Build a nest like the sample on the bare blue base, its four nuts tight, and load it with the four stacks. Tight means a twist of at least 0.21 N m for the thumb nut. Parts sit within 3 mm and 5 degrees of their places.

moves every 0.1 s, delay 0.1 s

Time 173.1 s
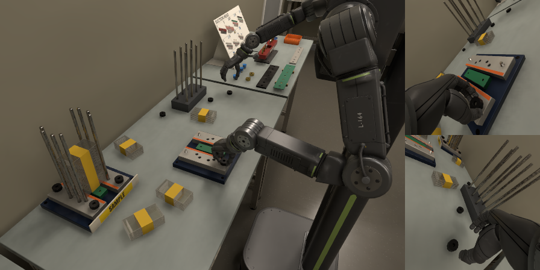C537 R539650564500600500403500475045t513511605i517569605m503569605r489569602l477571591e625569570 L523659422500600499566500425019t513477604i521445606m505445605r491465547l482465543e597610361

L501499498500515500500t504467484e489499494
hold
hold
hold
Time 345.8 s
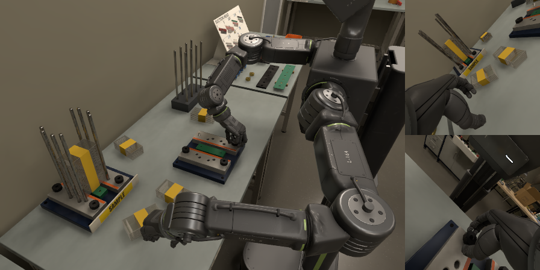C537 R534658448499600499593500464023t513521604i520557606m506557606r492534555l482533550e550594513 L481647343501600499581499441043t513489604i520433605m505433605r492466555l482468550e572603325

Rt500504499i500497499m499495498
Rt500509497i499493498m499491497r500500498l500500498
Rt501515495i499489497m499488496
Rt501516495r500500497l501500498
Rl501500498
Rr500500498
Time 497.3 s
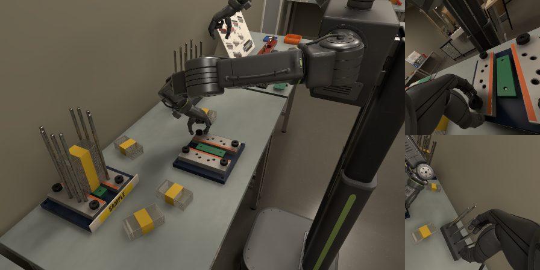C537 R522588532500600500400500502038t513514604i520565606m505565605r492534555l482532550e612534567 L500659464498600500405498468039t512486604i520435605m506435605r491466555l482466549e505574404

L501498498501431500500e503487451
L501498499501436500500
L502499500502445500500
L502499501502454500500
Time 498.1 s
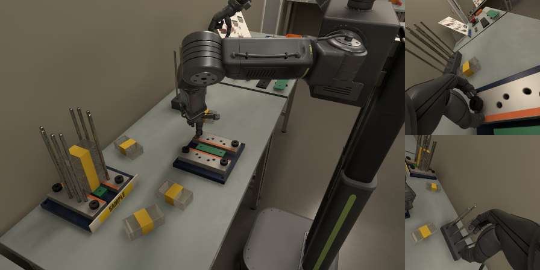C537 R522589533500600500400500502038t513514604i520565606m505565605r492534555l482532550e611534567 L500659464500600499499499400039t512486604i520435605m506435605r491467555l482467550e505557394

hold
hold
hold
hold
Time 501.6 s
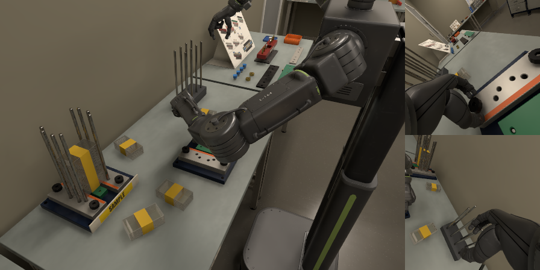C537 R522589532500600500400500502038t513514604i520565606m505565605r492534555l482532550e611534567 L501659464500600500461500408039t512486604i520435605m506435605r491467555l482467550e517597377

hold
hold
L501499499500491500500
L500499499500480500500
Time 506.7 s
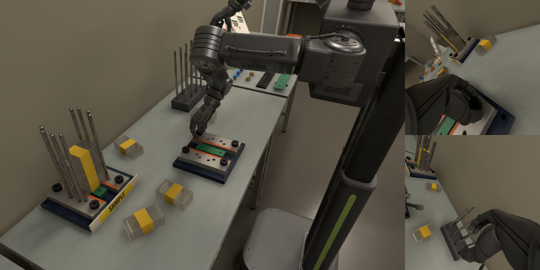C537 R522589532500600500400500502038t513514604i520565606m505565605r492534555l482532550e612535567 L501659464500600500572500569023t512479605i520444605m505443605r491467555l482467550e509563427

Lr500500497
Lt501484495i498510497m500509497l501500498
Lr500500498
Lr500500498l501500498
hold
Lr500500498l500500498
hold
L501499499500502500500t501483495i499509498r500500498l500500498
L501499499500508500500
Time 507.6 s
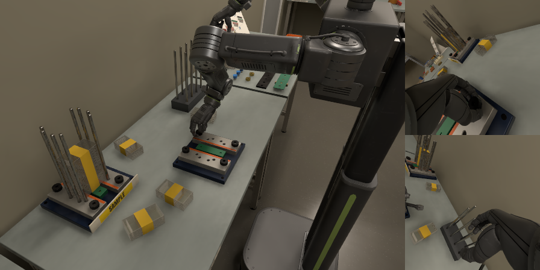C537 R522589532500600500400500502038t513514604i520565606m505565605r492534555l482532550e612535567 L501659464500600500572500569021t513478604i520445605m506444605r492467550l482467545e509563427

L501499499500517500500
L501499499500529500500
L501499499500538500500r500499499l500499499e494494483
L501499499500544500500
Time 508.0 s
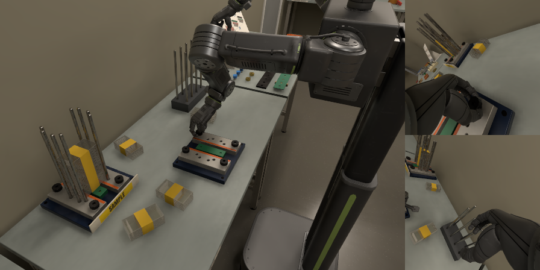C537 R522589532500600500400500502038t513514604i520565606m505565605r492534555l482532550e612535567 L501659464500600500583500556020t513478604i520445605m506444605r492467549l482467544e508562426

L501499498500545500500e492496472
L501499498500546500500e491502462
Re498501500 L501499498500546499500e491509452
L501499498500546500500i498510497r500499499l500499500e493512445
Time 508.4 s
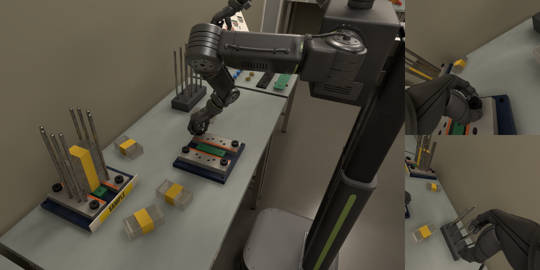C537 R522588532500600500400500502038t513514604i520565606m505565605r492534555l482532550e612534567 L501659464500600499600500506020t513478604i520445605m506444605r492466548l482466543e506560417

L501499498501546500500e497514444
Re498500500 L501499498501545500500e500514445
L501499497501545500500e503512449
L501499498501546500500r499499500e505511455
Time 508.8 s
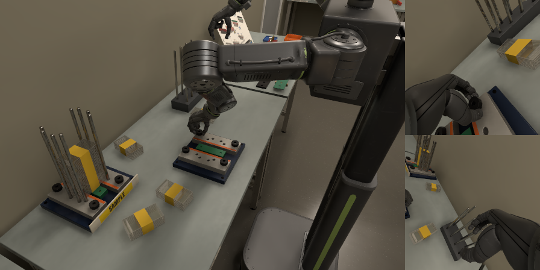C537 R521588532500600500400500502038t513514604i520565606m505565605r492534555l482532550e611534567 L501659463500600499588499453020t513478604i520445605m506444605r492465547l482465543e504564399

L500499498501546500500e505504465
L500499498501546499500e503497478
Re498500499 L500500498501546499500e500488495
L501500499501546499500e496477515
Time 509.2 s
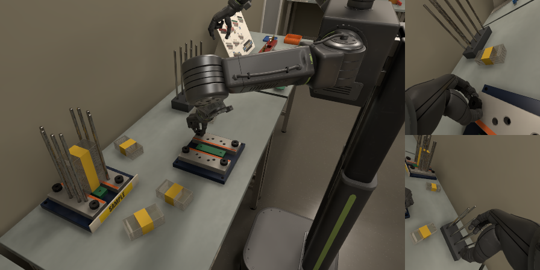C537 R522589532500600500400500502038t513514604i520565606m505565605r492534555l482532550e612535567 L501659463499600499550499414020t513478604i520445605m506444605r491464547l482465543e506566386

L501499499501542500500e496468532
L500499499501528500500e497474530
L500499499500514500500e498487519
L500499499
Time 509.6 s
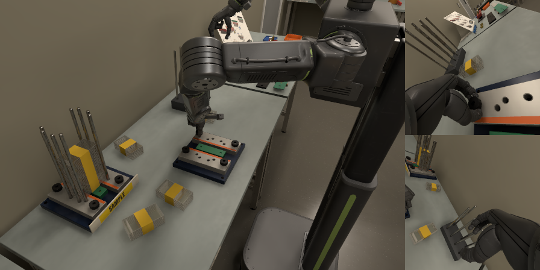C537 R521589532500600500400500502038t513514604i520565606m505565605r492534555l482532550e612535567 L501659463499600500503501400020t512478604i520445605m506444605r491464547l482465543e505558392

hold
hold
hold
hold
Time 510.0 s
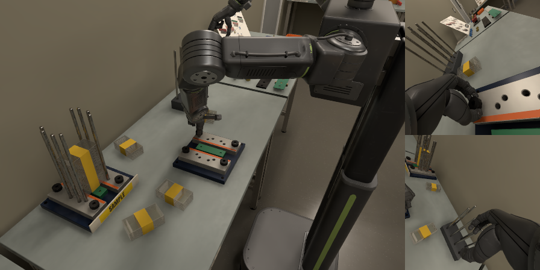C537 R522589532500600500400500502038t513514604i520565606m505565605r492534555l482532550e611534567 L501659463499600500500500400020t512478604i520445605m506444605r491464547l482465543e505557394

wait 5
Le500503498
Le500500501
L500499499e500499503
L499500498499504501500e500497507
L500500499500509500500e500497508
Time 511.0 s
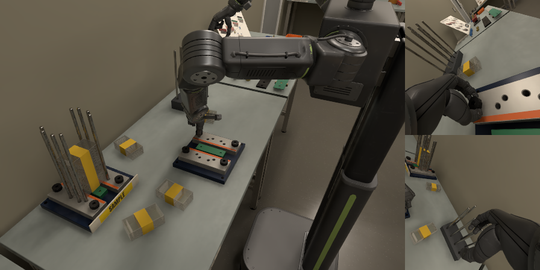C537 R522589532500600500400500502038t513514604i520565606m505565605r492534555l482532550e612534567 L501659463499600500500500400020t513478604i520445605m506444605r491464547l482465543e505557394

L501500499500512500500e500499508
L501500499500516500500e500501508
L500499499499521500500e500500510
L500499499499534500500e499506514
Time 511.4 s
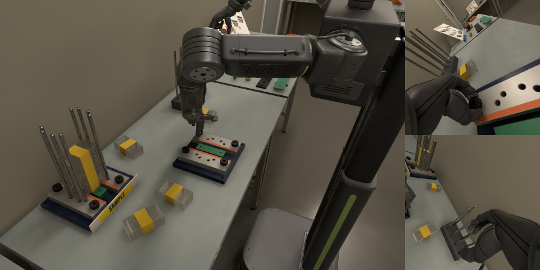C537 R522588532500600500400500502038t513514604i520565606m505565605r492534555l482532550e611534567 L501659463499600500484500401020t513478604i520445605m506445605r491464547l482465543e504556396

Re499500500 L500499499499546500500m499507498e499521506
L500499498500551500500e499519516
L500499498500548500500e500511529
L501498499500544500500e502502541
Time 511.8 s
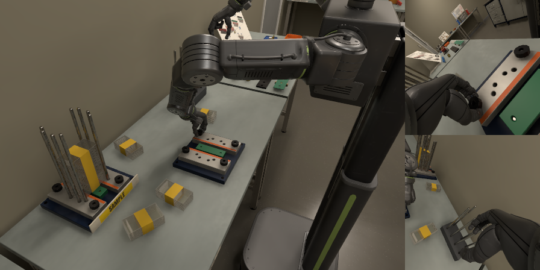C537 R522589532500600500400500502038t513514604i520565606m505565605r492534555l482532550e611534567 L500659463499600500438500422020t513477604i520445606m505444605r491464547l482465543e504560399

L501498500500542500500e503501543
Re498501500 L501499500500541500500e503526516
L501499499500540500500e508576479
L500499498500534500500e507567482
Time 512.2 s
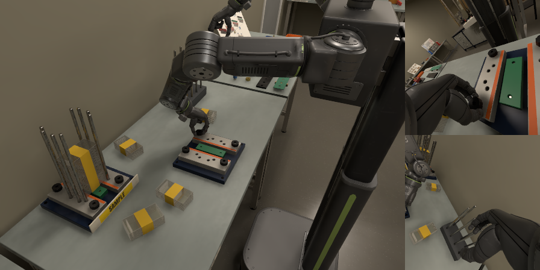C537 R521589533500600500400500502038t513514604i520565606m505565605r492534555l482532550e611534567 L501659464500600501407500462020t514479604i520446605m505446605r491464547l482465543e505562411

L497499496499527501500i499507498m500505498e507541498
L497500497499517502500t500480495e504514510
L500500500t503485496i498511497m500510496
Li498511496
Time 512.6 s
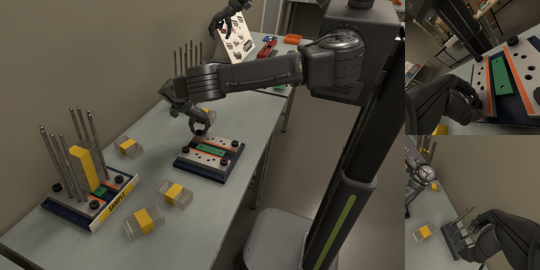C537 R522588532500600500400500502038t513514604i520565606m505565605r492534555l482532550e612534567 L501658464500600501400500492020t513479604i520446606m504446605r491464547l482465543e506578407

hold
hold
Lt501487496i499509497m500507497
Lt501495499i500503499m500503499
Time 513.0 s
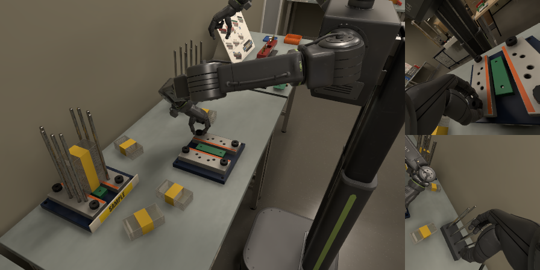C537 R522588532500600500400500502038t513514604i520565606m505565605r492534555l482532550e611534567 L501659464500600501400500493020t514479604i520446605m504446605r491464547l482465543e507578408

Lt500501500i500499500m500499500
Lt500501500m500499500
Lt500502500i499499500m500499500
Lt500503500i500498500m500498500
Lt500505500i500494500m500495500r500500501l500500501
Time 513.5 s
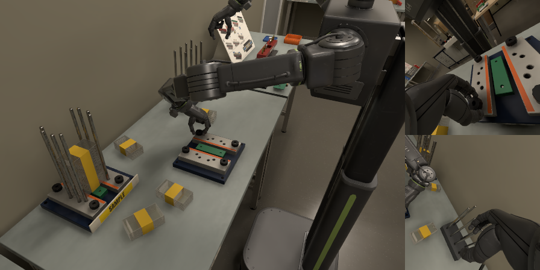C537 R522589532500600500400500502038t513514604i520565606m505565605r492534555l482532550e611534567 L500659464500600501400500492024t514480604i520444605m504444605r491464547l482465543e507578408

Lt500506500i500491500m501491500
Lt499504500i500493500r500501505l501502504
Li500497500m501496500r500501503l500501503
Lt499500500l501502503
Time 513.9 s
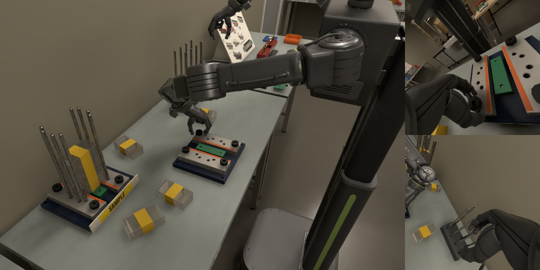C537 R521589532500600500400500502038t513514604i520565606m505565605r492534555l482532550e611534567 L500659464500600501400500492038t513486604i520435606m505436605r491465549l482466544e507578408

Lr501501503l501501502
L501499499500499500500l501501502
L501499499500493500500
L501499499500484500500r500500502l500500501
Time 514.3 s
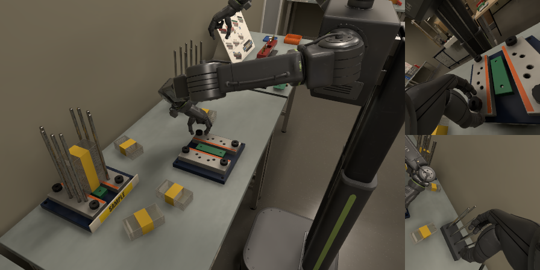C537 R522588532500600500400500502038t513514604i520565606m505565605r492534555l482532550e611534567 L500659464500600501400500492039t513486604i520435606m505435605r492466554l483468548e507578408

L500499499500472500500l500500502
L500499498500461500500
L500499498500455500500
L501499498501453500500
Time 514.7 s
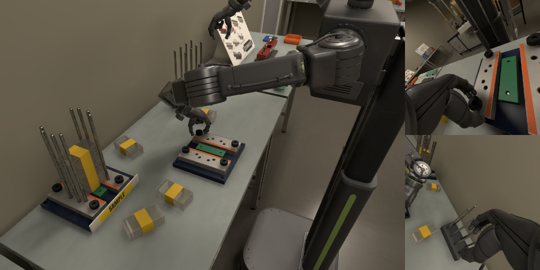C537 R522589532500600500400500502038t513514604i520565606m505565605r492534555l482532550e611534567 L500659463499600500409499458039t513486604i520435606m505435605r492466555l482468550e506577401

L501499499501459500500
L501499499501467500500
L501499499501479500500
hold
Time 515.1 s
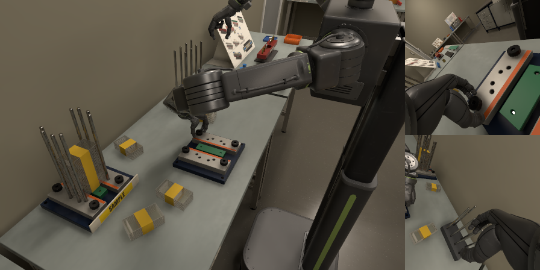C537 R522588532500600500400500502038t513514604i520565606m505565605r492534555l482532550e611534567 L500659463499600500437499422039t513486604i520435606m505435605r492466555l482468550e506575390

hold
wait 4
L502499500
hold
hold
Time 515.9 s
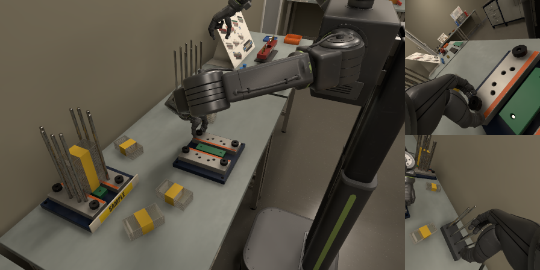C537 R522588532500600500400500502038t513514604i520565606m505565605r492534555l482532550e611534567 L500659463499600500442500419039t513486604i520435606m505435605r492466555l482468550e507574387

L501499500
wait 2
Le499497504
Le498493507
Le497490509
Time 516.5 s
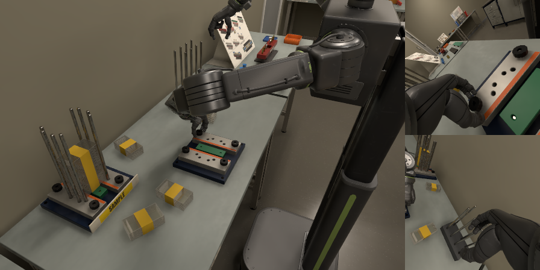C537 R522588532500600500400500502038t513514604i520565606m505565605r492534555l482532550e611534567 L501659463499600500442500419039t513486604i520435606m505435605r492466555l482468550e507574388

hold
L501500500
L501500500500496500500
L501499499500489500500
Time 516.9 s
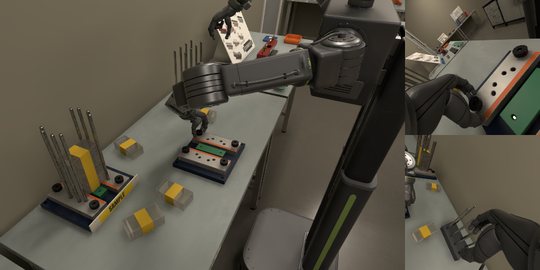C537 R522589532500600500400500502038t513514604i520565606m505565605r492534555l482532550e611534567 L500659463499600500442500419039t513486604i520435606m505435605r492466555l482468550e506571390

L501499499500480500500
L501499499500473500500
L501499500500470500500
L501499500500471500500
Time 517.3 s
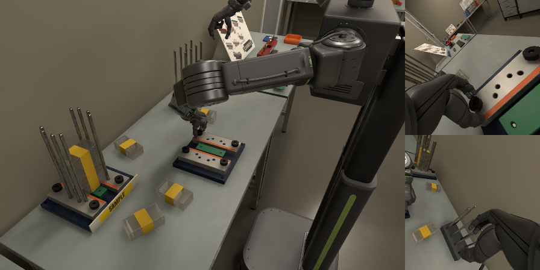C537 R522588532500600500400500502038t513514604i520565606m505565605r492534555l482532550e611534567 L500659463499600500463500407039t513486604i520435606m505435605r492466555l482468550e506567388

L501499500500474500500
L502498501501478499500
L501498501502481500500
L500498501502483500500e499484517
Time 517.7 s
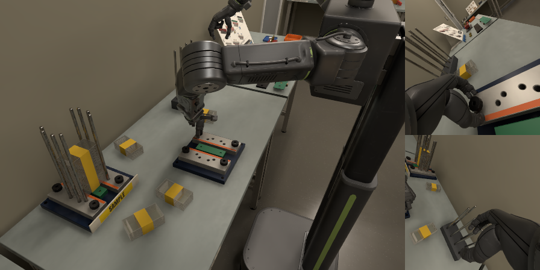C537 R522588532500600500400500502038t513514604i520565606m505565605r492534555l482532550e611534567 L501659464500600500490500401038t513486604i520435606m505435605r492466555l482468550e505560391

L500500499499485501500e500495504
L500501497498487501500e500503497
L501500496497485500500e501507491
Re498499500 L502498496498481500500e501508489
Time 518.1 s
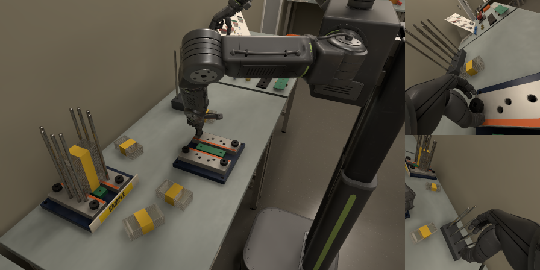C537 R522589532500600500400500502038t513514604i520565606m505565605r492534555l482532550e611534567 L500659464499600502508502400038t513486604i520435606m505435605r492466555l482468550e505557394

L502501497499475500500e501514487
L502499500500468500500e502521485
L502500500501461500500e504534480
L501500499501454500500e506543482
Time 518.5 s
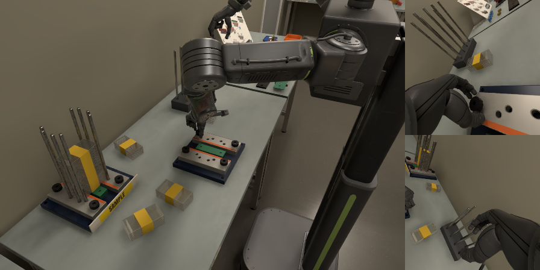C537 R522588532500600500400500502038t513514604i520565606m505565605r492534555l482532550e611534567 L501659463499600499536500407038t513486604i520435606m505435605r492466555l482468550e505561390

L500500498500448500500e506544494
L500500498500444500500e504538511
L501500499500442501500e501528527
L502500500500442501500e499518540
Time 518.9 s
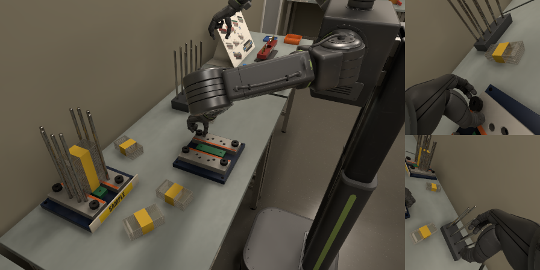C537 R522588532500600500400500502038t513514604i520565606m505565605r492534555l482532550e611534567 L501659463501600499581499442038t513486604i520435606m505435605r492466555l482468550e507574387

L503500502500442501500e495490563
L502499502500442501500e496465581
L500497501499443502500e502456585
L498496500499447502500e508464570
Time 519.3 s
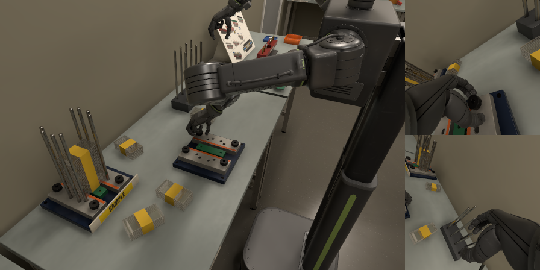C537 R521588532500600500400500502038t513514604i520565606m505565605r492534555l482532550e611534567 L502660464502600500600498507038t513486604i520435606m505435605r492466555l482468550e505574404

L499496500499455501500e510477551
L500497500499464501500e510487536
L500498500500475500500e507493523
L499498500500486500500e505496514
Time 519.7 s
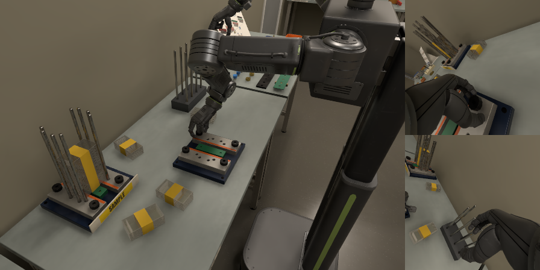C537 R522589533500600500400500502038t513514604i520565606m505565605r492534555l482532550e611534567 L502659464501600500581499559038t513486604i520435606m505435605r492466555l482468550e508564424

Re498502500
hold
hold
hold
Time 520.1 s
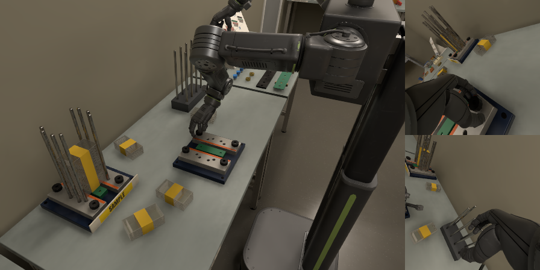C537 R522589532500600500400500502038t513514604i520565606m505565605r492534555l482532550e611534567 L501659464501600499573500569038t513486604i520435606m505435605r492466555l482468550e509563427

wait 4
L500500498
hold
hold
hold
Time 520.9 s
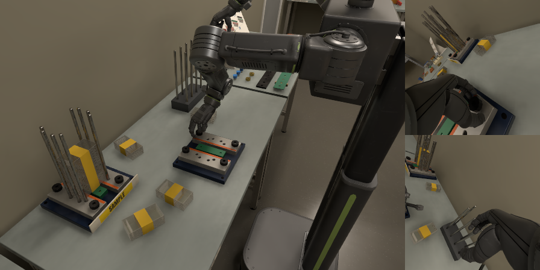C537 R522589532500600500400500502038t513514604i520565606m505565605r492534555l482532550e611534567 L501659464501600500573500568038t513486604i520435606m505435605r492466555l482468550e509563427

Lt500498500i500503500m500502500
Lt500495500i500505500m500504500
Li500506500m500504500
Lt500495500i500506500m500504500
Lt500496500i500506500m500504500
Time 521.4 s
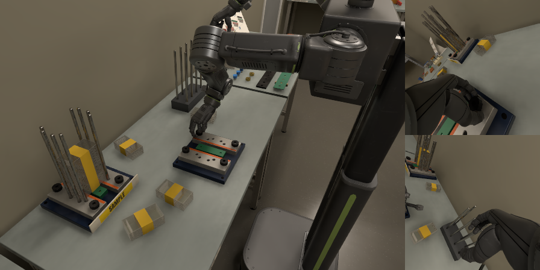C537 R522589532500600500400500502038t513514604i520565606m505565605r492534555l482532550e611534567 L501659464501600500573500568030t513482604i520440606m505439605r492466555l482468550e509563427

Lt500496500i500506500m500504500
Lt500496500i500501500m500504501
Lt500501500m500504501
Lm500505500
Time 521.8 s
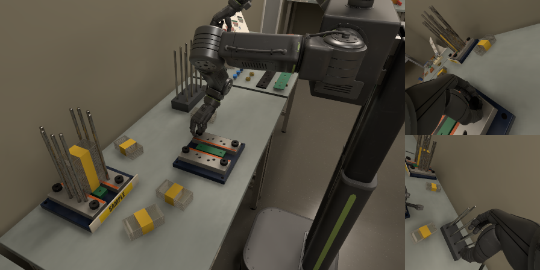C537 R522589532500600500400500502038t513514604i520565606m505565605r492534555l482532550e611534567 L501659464501600500573500568024t513479605i520443606m505443606r492466555l482468550e509563427

Lt500495499i499505499m500502499
Lt501487497i499508498m500505497r500500498l500500498
Lt501485496i499509498m500505497
Lm500506498r500500497l501500498
Ll501500498
L500499499500501501500i498509498r500500498
